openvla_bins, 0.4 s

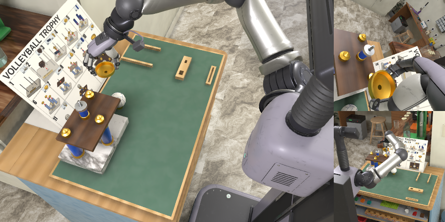R -176 -121 792, 1 56 83, -96 23 -15, 48, tips 13 8 104, 20 69 105, 5 68 106, -9 36 47. Base. Camera 866, -1 -56 -83

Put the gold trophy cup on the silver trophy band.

95 159 103 128 128 128 105 128 128 128 128 128 128 128 128 128 128 128 128 128 128 128
